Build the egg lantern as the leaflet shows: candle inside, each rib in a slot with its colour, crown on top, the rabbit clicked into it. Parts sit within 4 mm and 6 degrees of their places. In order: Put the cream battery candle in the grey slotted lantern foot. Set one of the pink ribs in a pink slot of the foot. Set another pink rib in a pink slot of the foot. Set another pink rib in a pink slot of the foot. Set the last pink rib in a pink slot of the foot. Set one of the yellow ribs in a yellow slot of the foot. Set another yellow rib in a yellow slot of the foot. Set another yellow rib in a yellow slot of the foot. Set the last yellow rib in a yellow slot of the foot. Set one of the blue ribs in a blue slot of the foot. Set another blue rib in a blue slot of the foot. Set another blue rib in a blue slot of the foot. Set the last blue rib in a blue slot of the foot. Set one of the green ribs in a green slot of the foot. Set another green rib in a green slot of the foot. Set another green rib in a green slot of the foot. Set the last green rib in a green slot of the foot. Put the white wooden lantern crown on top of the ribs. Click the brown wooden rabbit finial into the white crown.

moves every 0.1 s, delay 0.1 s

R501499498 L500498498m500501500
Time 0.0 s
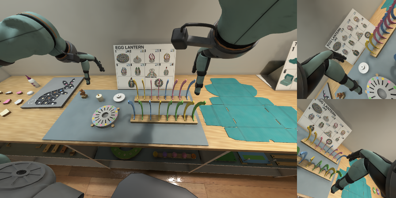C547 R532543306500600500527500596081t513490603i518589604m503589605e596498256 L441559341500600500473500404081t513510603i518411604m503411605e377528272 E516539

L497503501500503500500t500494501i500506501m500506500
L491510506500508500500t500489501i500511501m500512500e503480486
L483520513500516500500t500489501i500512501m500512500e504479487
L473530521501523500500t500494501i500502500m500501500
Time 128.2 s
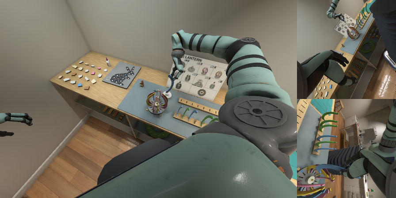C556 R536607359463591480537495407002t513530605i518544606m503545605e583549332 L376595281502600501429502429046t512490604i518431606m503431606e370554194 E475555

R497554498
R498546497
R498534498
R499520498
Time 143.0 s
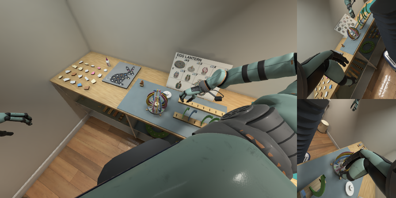C556 R558621331492599492402494517017t513525605i517554605m503554605e616526295 L376594281502600501429502429046t512490604i518431606m503431606e369554195 E475555

R544511499479516505500
R527522493486511504500
R507531487493505502500
R496532486
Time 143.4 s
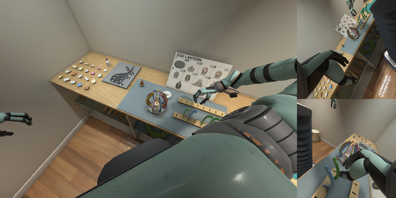C556 R577627330479591465409495542017t513525605i517554605m503554605e617531295 L376594281501600501429502429046t512490604i518431606m503431606e369554195 E475555

R494527487
R494518490t500506500i500495500m500495500
R496509494
R499504497t500506500i500495500m500495500
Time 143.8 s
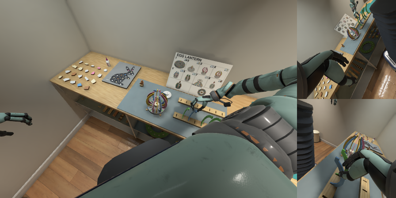C556 R575639325478590463410496543015t513525605i517553605m503553605e618540297 L376594281501600501429502429046t512490604i518431606m503431606e369554195 E475555

R500502498t500505500i500495500m500495500
Rt500505500i500495500m500495500
Rt500505500i500494500m500495500
Rt500502500i500497500m500499500
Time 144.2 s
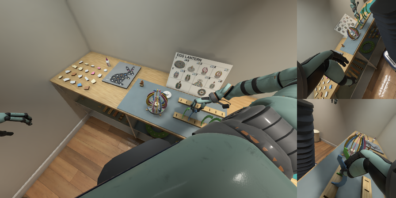C556 R575641324478590463410496543002t513532605i517547606m503547605e618541297 L376594281501600501429502429046t512490604i518431606m503431606e369554195 E475555

Rt500504498i500498498m500500499
hold
Ri500499499
Rt500503499
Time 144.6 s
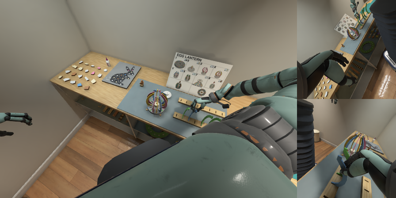C556 R575641324479591463410496543001t513533605i518546605m503547605e618541297 L376594281501600501429502429046t512490604i518431606m503431606e369554195 E475555

R499499500
hold
hold
hold
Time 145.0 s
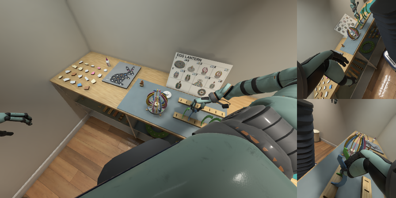C556 R574641324479591463410496543001t513532605i518546606m503547605e618541297 L376594281501600501429502429046t512490604i518431606m503431606e369554195 E475555

R500494499
R500487499
R500474499
R500460499500498500500
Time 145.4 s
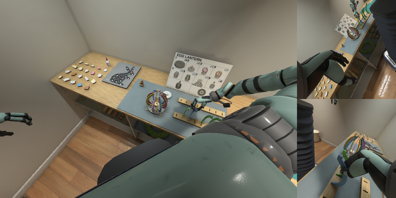C556 R574637324479591463410496543001t513532605i518546606m503547605e618539297 L376594281501600501429502429046t512490604i518431606m503431606e369554195 E475555

R500448499500492500500
R499439499500486500500
R499435500499479500500
R497435500499473501500
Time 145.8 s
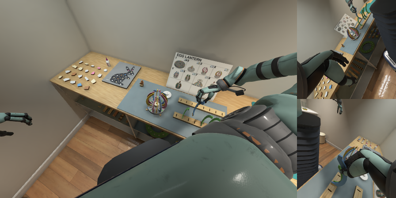C556 R574613324485591462404496528001t513532605i518546606m503547605e615522293 L376594281501600501429502429046t512490604i518431606m503431606e369554195 E475555

R488445502499469501500
R476459505498466500500
R462476509498464500500
R451491513499463501500
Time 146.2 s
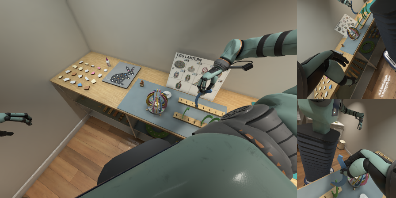C556 R567592326505591458402496480001t513532605i518546606m503547605e613517293 L376594281501600501429502429046t512490604i518431606m503431606e369554195 E475555

R444498516500462501500e480586560
R441499516500462500500e454562565
R439498514500461499500
R438497511501461500500
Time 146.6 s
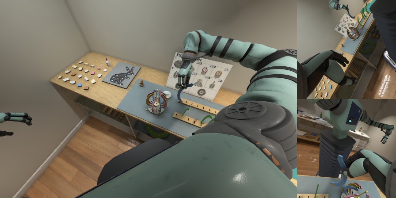C556 R542591333527590467430495429001t513533605i518546606m503547605e604550316 L376594281501600501429501429046t512490604i518431606m503431606e368554194 E475555

R439497510501461501500
R442497509501461501500
R443498509501462501500e415469523 Le500501500
R446500510501462501500e411461511
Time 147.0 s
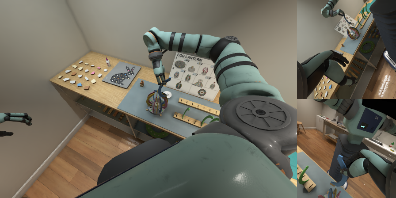C556 R514591339542590492490495401001t513533605i518546606m503547605e561545339 L376594281501600501429502429046t512490604i518431606m503431606e370554194 E475555

R454506511501466501500e421468499
R463516510501473501500
R480533506501483501500
R497550503500492501500
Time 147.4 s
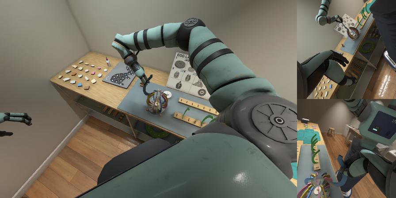C556 R497596344543590509529496404001t513533605i518546606m503547605e536537338 L376594281502600501429502429046t512490604i518431606m503431606e370554195 E475555

R505558503
R508559502
R507552501
R505542500
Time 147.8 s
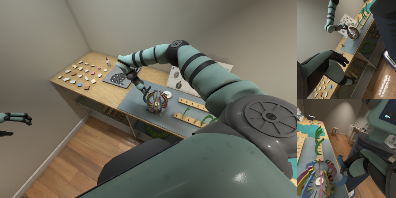C556 R498621345542590510533495406001t513533605i518546606m503547605e529552337 L376594281501600501429502429046t512490604i518431606m503431606e370554194 E475555

R504528499
R503516498
R503507499501500501500
hold
